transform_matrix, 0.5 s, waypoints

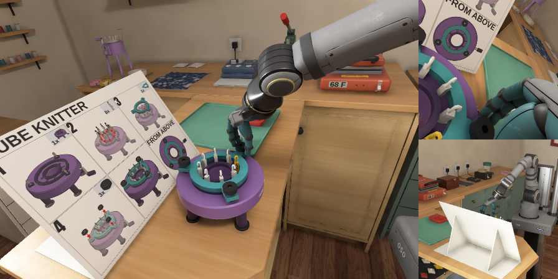R 491 -157 122, -1 2 -100, 61 -79 -2, 37, tips 12 15 105, 18 63 106, 3 64 106. Base. Camera 439 299 425, 23 -82 -52, -97 -20 -11
matrix: 0.795 0.607 -0.008 0.491 0.607 -0.795 0.022 -0.157 0.007 -0.022 -1.000 0.122; gripper: 0.037; thumb: 0.012 0.015 0.105; index: 0.018 0.063 0.106; middle: 0.003 0.064 0.106
base: 0.000 0.000 0.000

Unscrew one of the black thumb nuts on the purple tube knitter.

matrix: 0.951 -0.308 -0.001 0.493 -0.308 -0.951 -0.005 -0.158 0.001 0.005 -1.000 0.123; index: 0.018 0.064 0.106; middle: 0.003 0.064 0.105
